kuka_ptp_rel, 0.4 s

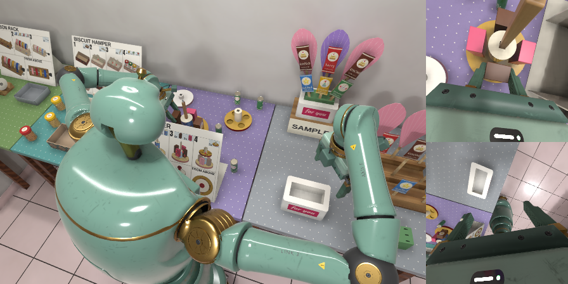R joints 143 69 -110 108 -118 133 -155, 412 -371 378, 0 0 -100, -58 -82 0, 110. L joints 102 76 -117 107 -90 53 -60, 455 337 102, 18 -41 -89, -92 -40 0, 46. Torso joints 295. Base. Camera -59 -420 1049, 42 44 -79, 66 -75 -6

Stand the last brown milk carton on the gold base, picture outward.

L: PTP_REL {A1 -0.33, A2 -0.42, A3 -0.43, A4 0.44, A5 -2.01, A6 -0.77, A7 1.91}
L: GRIP(34.6)
